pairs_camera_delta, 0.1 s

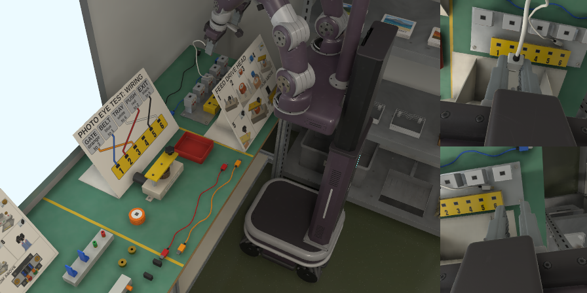R 70 -543 2109, -22 58 79, 43 -67 61, 18. L -38 -387 1953, -24 58 78, 47 -63 61, 17. Base. Camera 1456, 1 -68 -73

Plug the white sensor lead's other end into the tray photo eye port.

R: position x=-17 y=+37 z=+5 rotation rx=-0.5 ry=-3.5 rz=-9.9 grip=+24 | L: position x=-9 y=+11 z=-11 rotation rx=-0.1 ry=+0.0 rz=+0.0 grip=-17 | base forward=+0 left=+0 turn_left=+0.0
